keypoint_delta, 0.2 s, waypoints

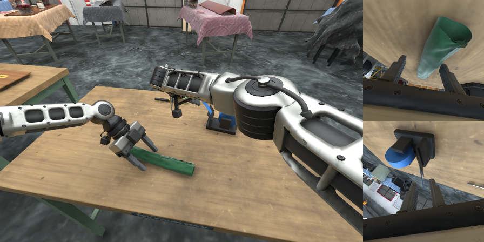R 78 350 494, 64 65 40, -76 60 24, 25. L -113 449 301, 60 76 -24, 36 0 93, 70. Base. Camera 1327, 0 68 73, 100 0 0

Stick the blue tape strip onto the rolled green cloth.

R502504503497503501503497499 L501501503502500504498500496 B500500500
